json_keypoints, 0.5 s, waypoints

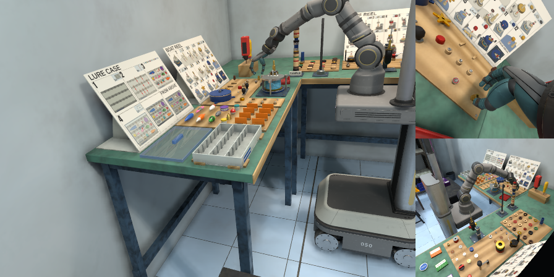R 578 -135 853, 0 0 -100, 100 0 0, 28, tips 12 19 104, 20 59 105, 5 60 105. Base. Camera 167 1428 1223, 40 -82 -42, -91 -39 -11
{"arm": {"points": [578.6, -135.3, 972.8, 554.2, -135.1, 852.9, 602.1, -135.1, 852.7], "thumb": [12.4, 19.1, 104.4], "index": [20.2, 59.3, 105.4], "middle": [5.2, 59.8, 104.8]}, "base": [0.0, 0.0, 0.000]}

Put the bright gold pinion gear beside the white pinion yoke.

{"arm": {"points": [580.2, -139.4, 961.2, 556.3, -139.3, 841.2, 604.1, -139.4, 841.2], "thumb": [12.2, 18.9, 104.4], "index": [20.2, 59.0, 105.4], "middle": [5.2, 59.9, 104.8]}, "base": [0.1, -0.2, 0.000]}
